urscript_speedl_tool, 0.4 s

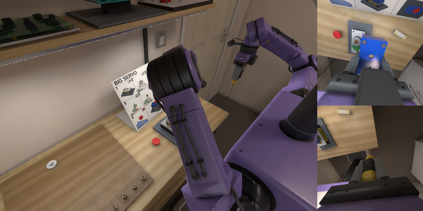R 387 383 629, 0 100 0, 73 0 68, 30. L 113 483 556, 0 100 -1, 67 0 74, 57. Base. Camera 1523, 0 68 73, 100 -1 0

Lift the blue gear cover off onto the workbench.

speedl(in_tool([0.000, 0.000, 0.000, 0.00, 0.00, 0.00]), a=5) # right
rq_move(200) # right
speedl(in_tool([0.013, 0.096, 0.042, 0.00, 0.00, 0.00]), a=5) # left
rq_move(126) # left
set_base([0.000, 0.000, 0.000])
